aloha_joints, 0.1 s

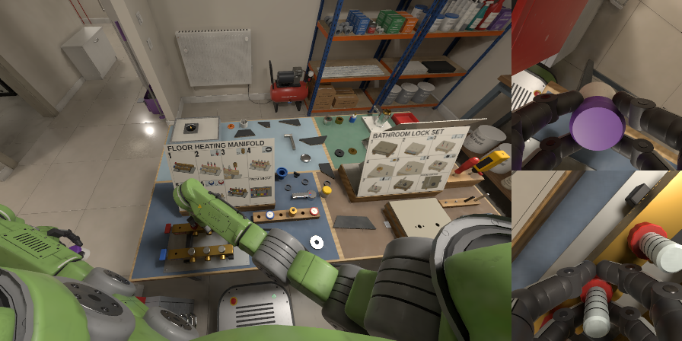R joints -49 3 56 33 143 112 -31, 395 161 88, 0 -1 -100, -73 -68 1, 0, tips 18 -7 148, 18 7 148, -18 9 148, -18 -9 147. L joints 59 -17 81 43 127 138 -80, 300 558 201, 0 0 -100, 86 51 0, 21, tips 18 19 145, 18 -18 145, -18 -17 145, -18 18 145. Torso joints 848. Base. Head -6 54. Camera 105 -4 844, 58 -6 -81, -10 -99 0
[1.022, -0.293, 1.422, 0.757, 2.220, 2.415, -1.404, 0.17, 0.018, 0.019, 0.145, 0.018, -0.018, 0.145, -0.018, -0.017, 0.145, -0.018, 0.018, 0.145, -0.850, 0.050, 0.971, 0.576, 2.502, 1.955, -0.541, 0.00, 0.018, -0.007, 0.148, 0.018, 0.007, 0.148, -0.018, 0.009, 0.148, -0.018, -0.009, 0.147, 0.848, 0.000, 0.000, 0.000, -0.100, 0.950]

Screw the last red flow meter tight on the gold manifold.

[1.022, -0.294, 1.423, 0.757, 2.219, 2.416, -1.405, 0.05, 0.017, 0.003, 0.139, 0.027, 0.007, 0.133, -0.009, 0.006, 0.134, -0.009, -0.007, 0.133, -0.848, 0.058, 0.921, 0.637, 2.489, 1.985, -0.149, 0.00, 0.018, 0.005, 0.142, 0.018, -0.011, 0.139, -0.018, -0.010, 0.139, -0.018, 0.008, 0.139, 0.848, 0.000, 0.000, 0.000, -0.100, 0.949]
